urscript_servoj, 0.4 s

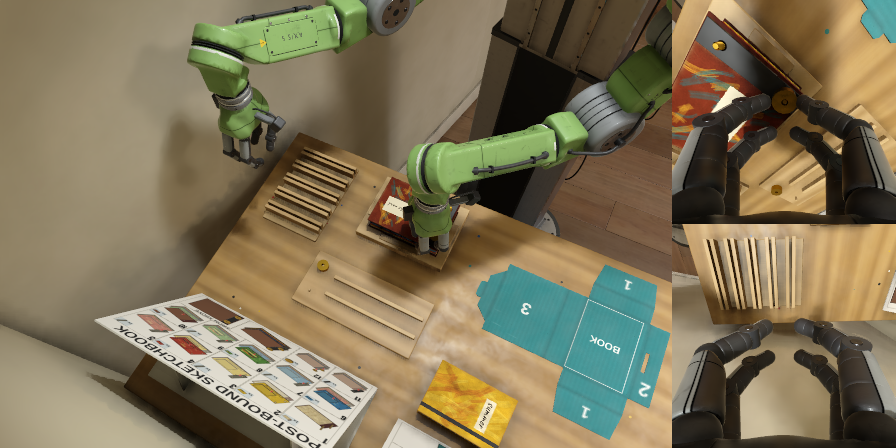R joints 14 -14 82 42 125 142 99, 500 -299 216, 0 0 -100, 98 21 0, 20, tips 19 -18 146, 18 18 147, -18 18 146, -18 -18 146. L joints -29 -18 39 82 133 130 34, 385 29 69, 0 1 -100, 62 79 0, 23, tips 19 18 147, 18 -21 147, -18 -15 146, -18 14 146. Torso joints 833. Base. Camera 779 252 1014, -28 -36 -89, -66 75 -9
servoj([0.2373, -0.2375, 1.4261, 0.7310, 2.1787, 2.4730, 1.7251]) # right
rq_move(216) # right
set_thumb([0.019, -0.018, 0.146]) # right
set_index([0.018, 0.018, 0.147]) # right
set_middle([-0.018, 0.018, 0.146]) # right
set_ring([-0.018, -0.018, 0.146]) # right
servoj([-0.5090, -0.3170, 0.6872, 1.4298, 2.3190, 2.2663, 0.5967]) # left
rq_move(208) # left
set_thumb([0.019, 0.018, 0.147]) # left
set_index([0.018, -0.021, 0.147]) # left
set_middle([-0.018, -0.015, 0.146]) # left
set_ring([-0.018, 0.014, 0.146]) # left
set_torso([0.833])
set_base([0.000, 0.000, 0.0000])

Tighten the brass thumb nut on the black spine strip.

servoj([0.2373, -0.2394, 1.4273, 0.7323, 2.1783, 2.4736, 1.7250]) # right
set_middle([-0.018, 0.019, 0.146]) # right
set_ring([-0.018, -0.018, 0.147]) # right
servoj([-0.5437, -0.3991, 0.7815, 1.3980, 2.3512, 2.2217, -0.1328]) # left
rq_move(223) # left
set_thumb([0.019, 0.016, 0.147]) # left
set_index([0.018, -0.017, 0.147]) # left
set_middle([-0.018, -0.017, 0.147]) # left
set_ring([-0.018, 0.017, 0.147]) # left
set_base([0.000, 0.000, -0.0004])
